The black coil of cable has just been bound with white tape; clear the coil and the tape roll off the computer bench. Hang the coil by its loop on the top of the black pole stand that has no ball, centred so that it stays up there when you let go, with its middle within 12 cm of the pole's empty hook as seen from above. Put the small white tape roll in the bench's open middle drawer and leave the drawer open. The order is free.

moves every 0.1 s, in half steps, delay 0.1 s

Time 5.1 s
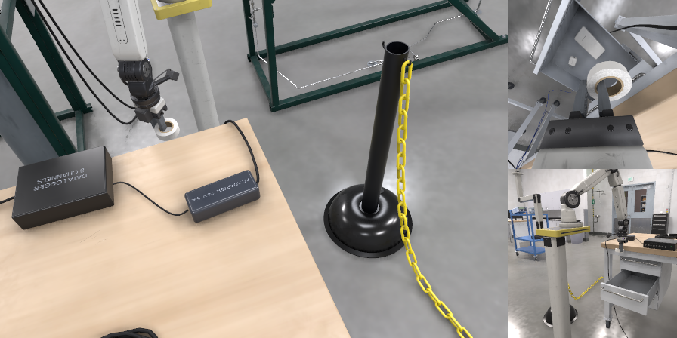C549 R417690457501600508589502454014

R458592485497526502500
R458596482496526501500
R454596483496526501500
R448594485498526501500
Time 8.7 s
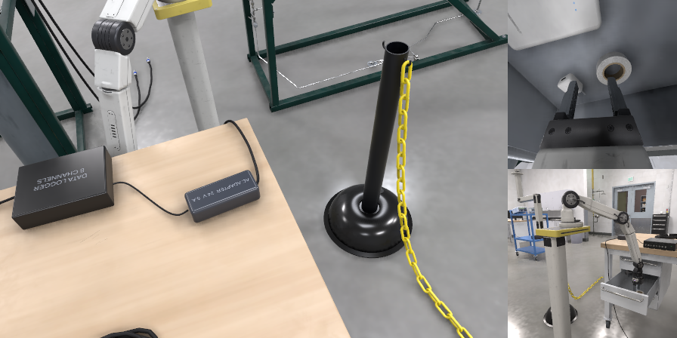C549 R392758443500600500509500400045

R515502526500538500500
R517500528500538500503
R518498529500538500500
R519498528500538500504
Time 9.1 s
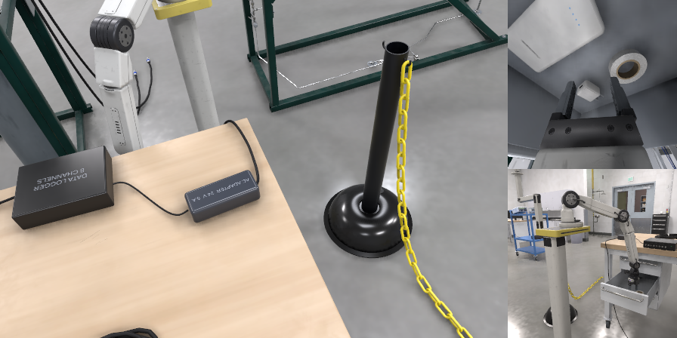C549 R396758449500600500481500402052

R520498525500538500500
R519500528500538500503
R521500530500538500500
R521500530500538500504
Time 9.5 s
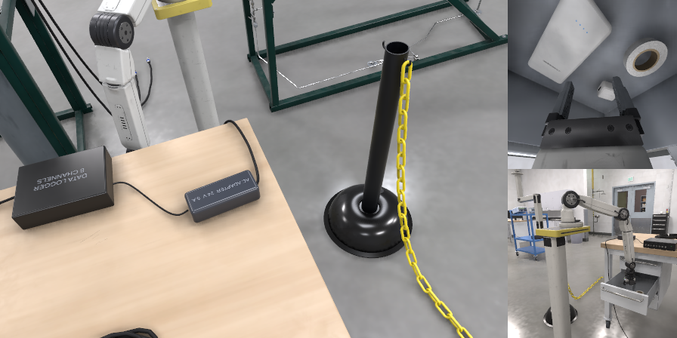C549 R400757455500600500454500411059

R521502530500536500500
R519502531500536500503
R518500529500538500500
R515500529500538500500
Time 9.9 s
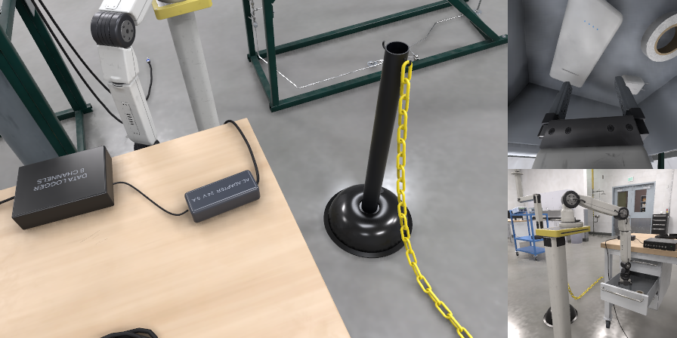C549 R405758461500600499432500427066

R514502527500538500500
R513502526500538500500
R513502526502538499500
R511500524502538499500
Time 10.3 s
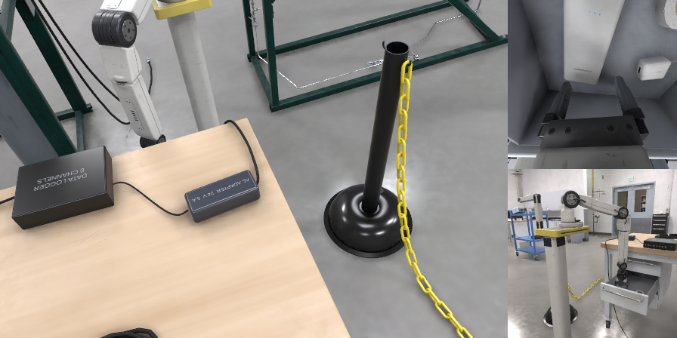C549 R408758467500600499414499449066

R510502523500536500500
R508506519499534498500
R507516515499526498500
R503528508500516500500
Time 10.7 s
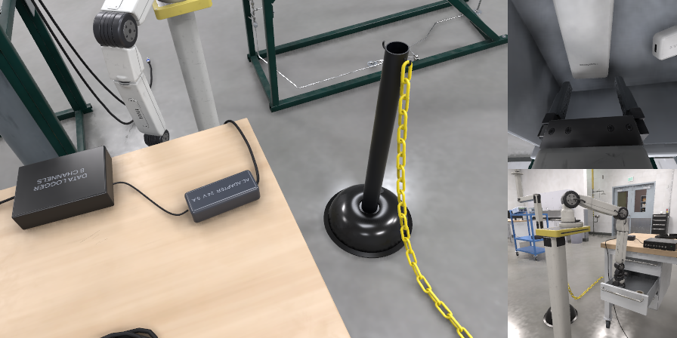C549 R410759471500600500404500473066

R501526502
R501514502
hold
hold
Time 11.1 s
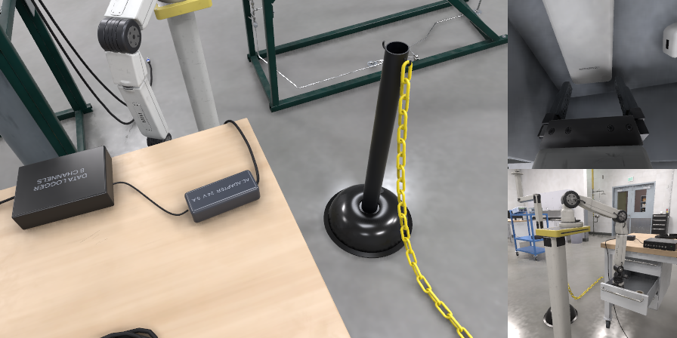C549 R410763471500600500403500477066

R500500500500500500495
R503500500
R503502500
R501504502500500500507
R500506500
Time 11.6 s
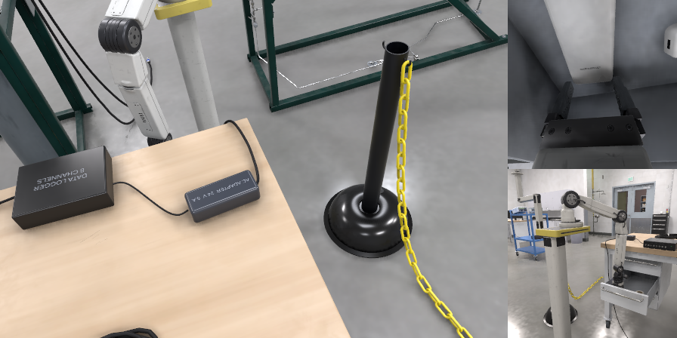C549 R411763472500600500403500477061

R500506500
R501506502
R501506502
R500508500
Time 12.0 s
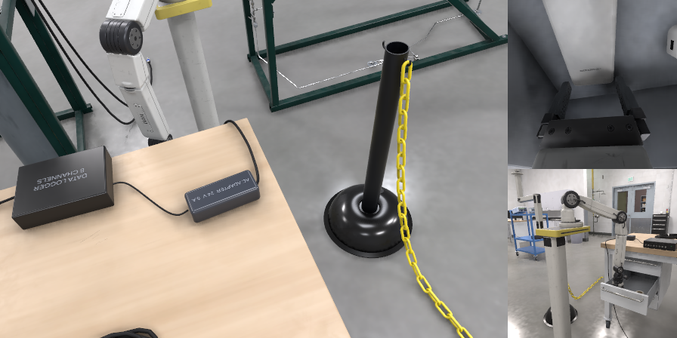C549 R411764472500600500403500477068

R499510498
R497510500
hold
R500502500
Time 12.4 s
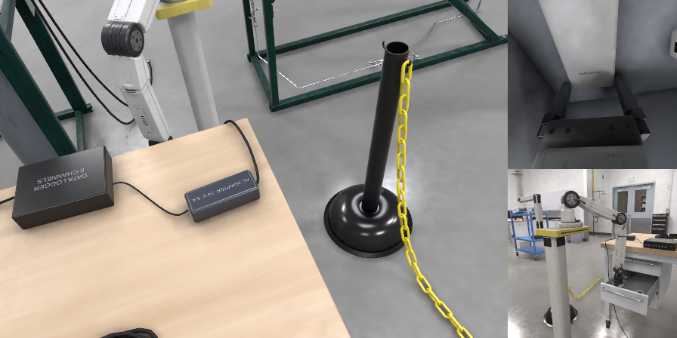C549 R411766472500600500403500477068

hold
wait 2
R500502500
R501506502
R501508502
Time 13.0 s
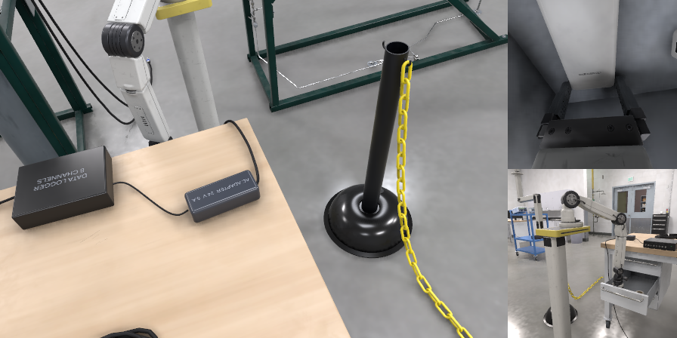C549 R411767472500600500403500477068

R501508502
R501508502
R501508502
R500508500
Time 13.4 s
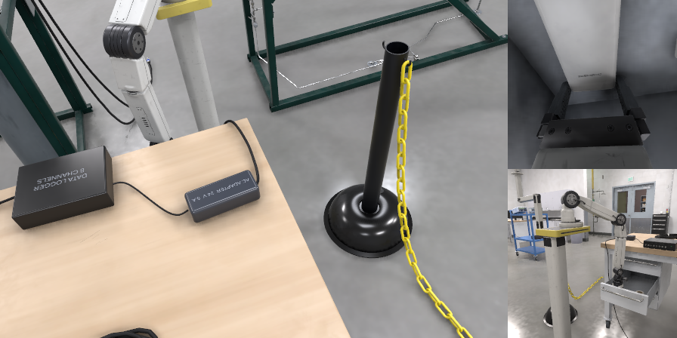C549 R411768472500600499403500477068

R500506500
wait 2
R500502500500500500497
hold
R500500500
R499496498500500500496
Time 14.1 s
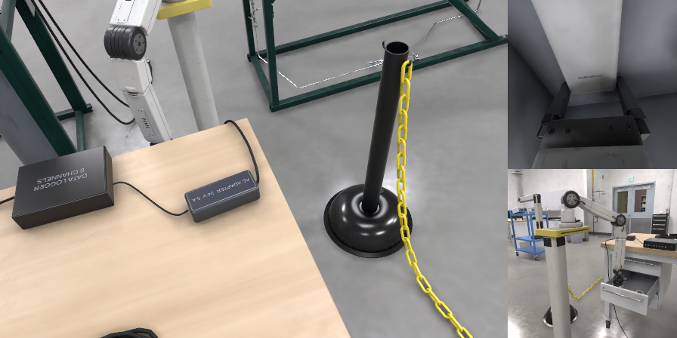C549 R411769472500600500403500477068

R499490498500500500509
R500484497
R502480496497500500500
R502474496494500499500
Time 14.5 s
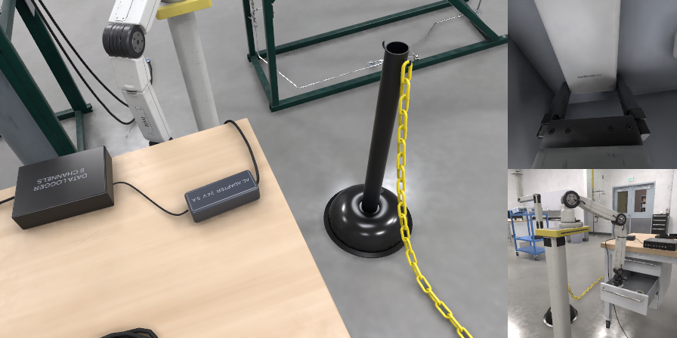C549 R411767472500600499403500477068

R501470494490500497500
R502470493489500496500
R503474490488500497500
R503476490488500497500
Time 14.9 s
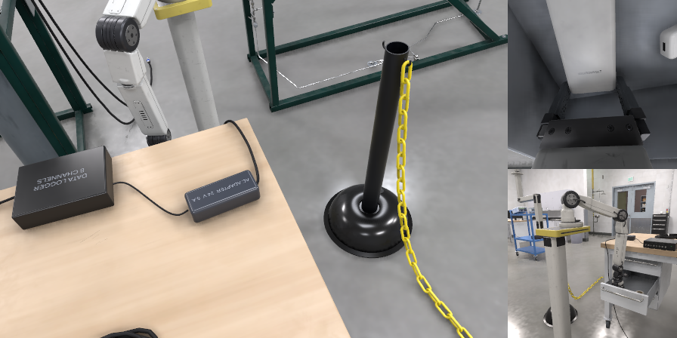C549 R411761470502600493403500477068

R501476489488500497500
R503482490488500497500
R501488492490500497500
R502494496
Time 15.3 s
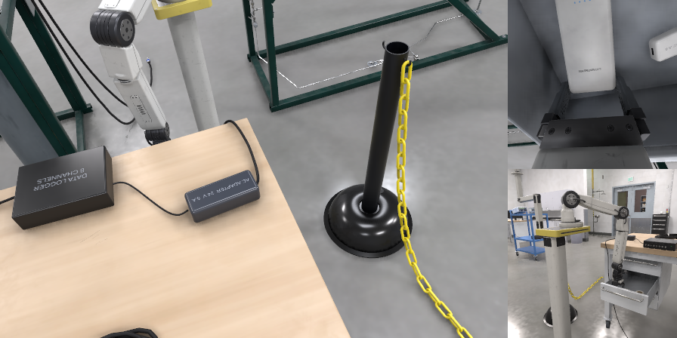C549 R412757468504599484403500477068

hold
hold
hold
R500492497494500499500
R501484492488500497500
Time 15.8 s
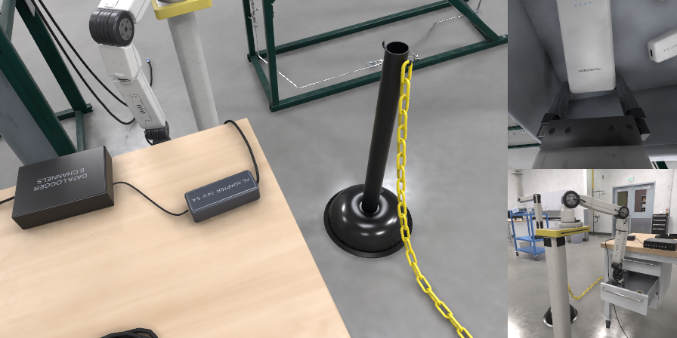C549 R412756468504598482403500477068

R500480487481500495500
R502478486478500494500
R505478483475500494500
R506478482472500494500
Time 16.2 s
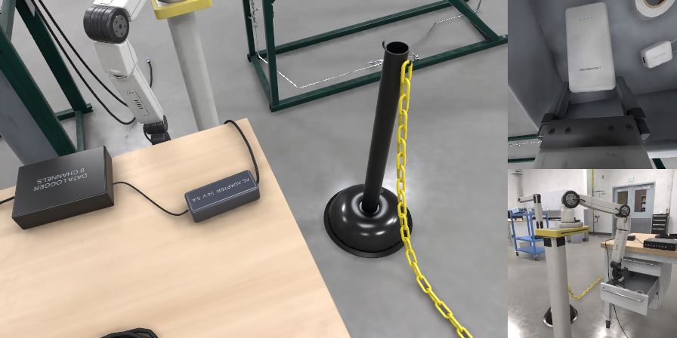C549 R412752465507595469403500477068

R504478482472500494500
R503480485472500494500
R503480485472500494500
R503480485475500494500
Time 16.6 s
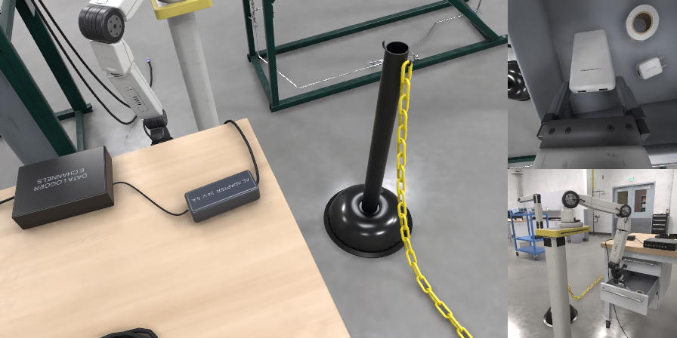C549 R413748461512586450403500477068

R503484485479500496500
R503488488483500495500
R501492492489500496500
R499496493494500499500
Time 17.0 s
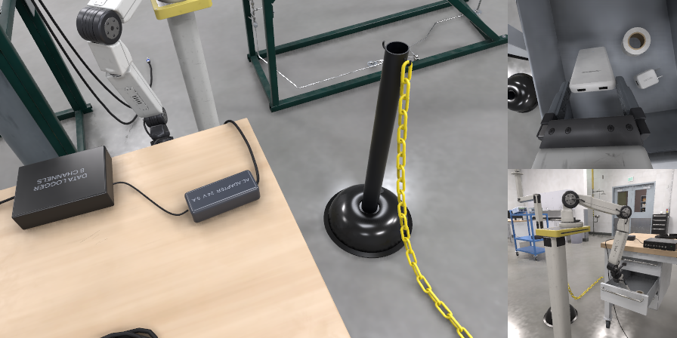C549 R414745458515578439403500477068

R500498497497500500500
hold
hold
hold
R500500500500500500490
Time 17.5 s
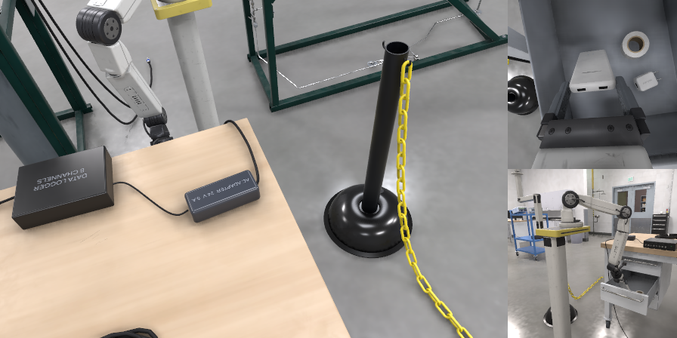C549 R414744458515576437403500477068

R498498501
R498490501
R498478504
R498468507500498503500
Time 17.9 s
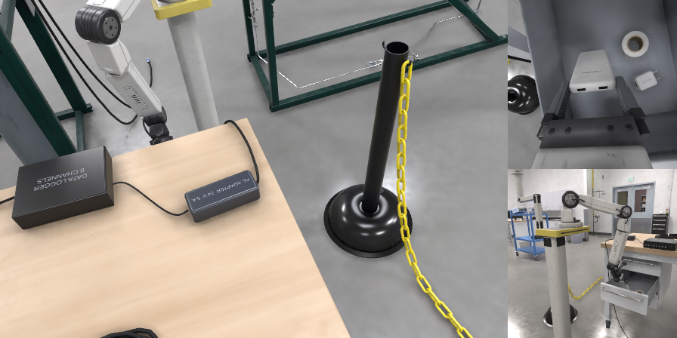C549 R414743458515577437403500477068

R497466510501498504500
R497476505
hold
R500498500
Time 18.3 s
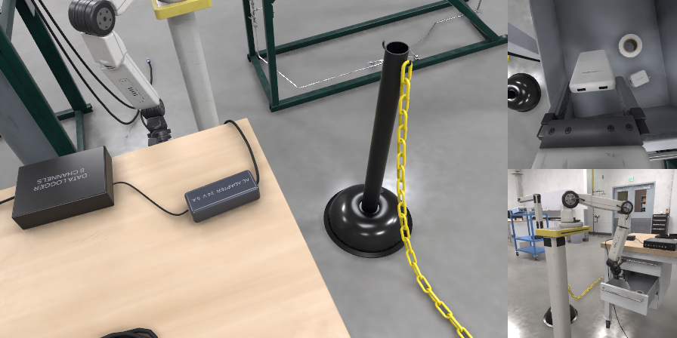C549 R413737459514577438403498476067

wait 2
R498478504503496508500
R493452508507492515500
R488434507509488521500
R485426510513486526500
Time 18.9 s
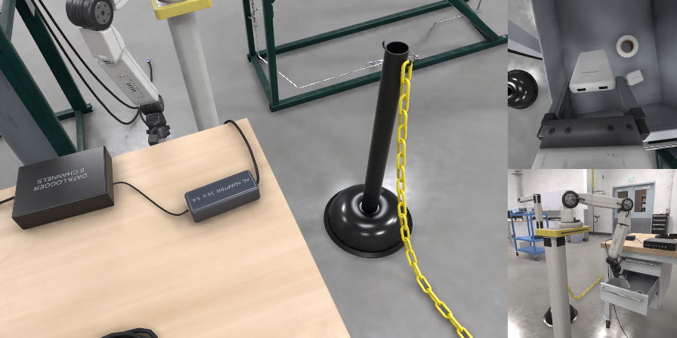C549 R413733460511580441404494474067

R485422510514482527500
R487422510515480526500
R490422510515478526500
R493422511515476526500
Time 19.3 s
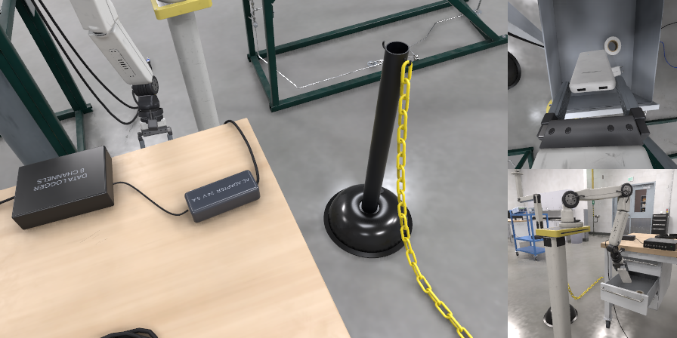C549 R409717463502587450411479460067

R494422512515474526500
R494422512516472523500
R499420511515470519500
R502420509512468516500
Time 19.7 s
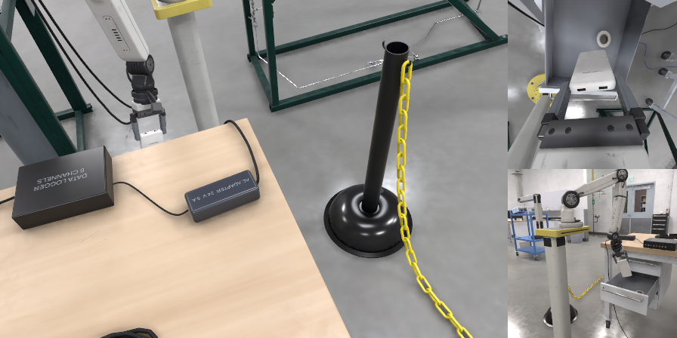C549 R408700465494592461425470441067

R505418506510468515500
R507414502510466515500
R508410494508464514500
R507408487504464512500
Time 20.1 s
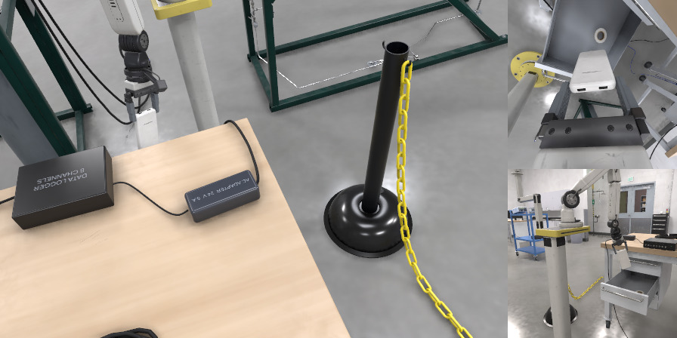C549 R408682467491594467445468423067

R507402479501466512500
R508396471497470510500
R513394465496476508500
R520398461493478508500
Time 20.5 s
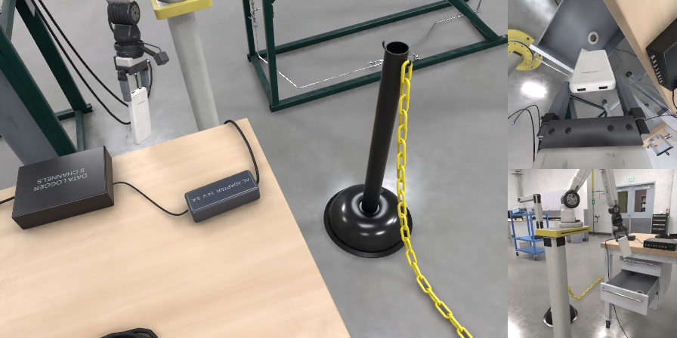C549 R410662463492594467469466411067

R526404452491480505500
R529414439490484503500
R529432421490486503500
R526450406488488501500
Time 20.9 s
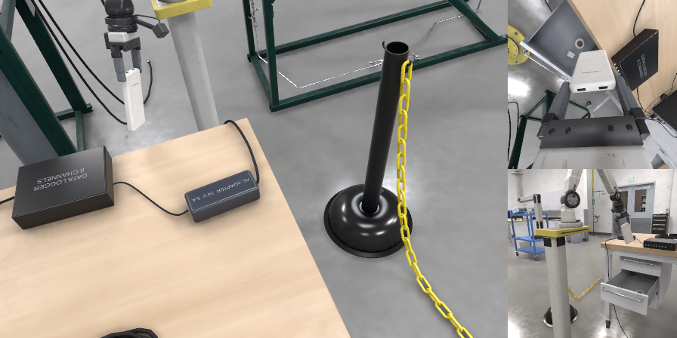C549 R415641453493592461483460410067

R520470393487490500500
R515484386486492501500
R511494385486494501500
R507496383486496501500
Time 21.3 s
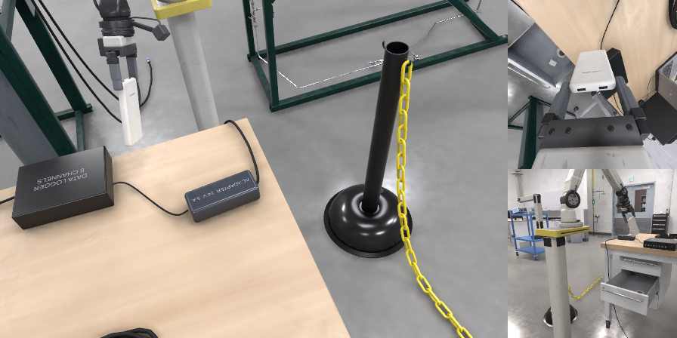C549 R419634431496588453491453412067

R509500379484496502500
R513502378484496502500
R513502380483496501500
R510502383480496500500
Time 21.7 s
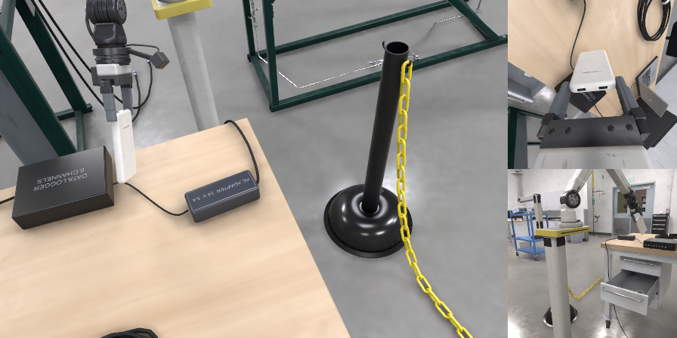C549 R422634405496583444494444417067

R507504385480498500500
R505506387478498502500
R504508385478498502500
R504508385478498502500
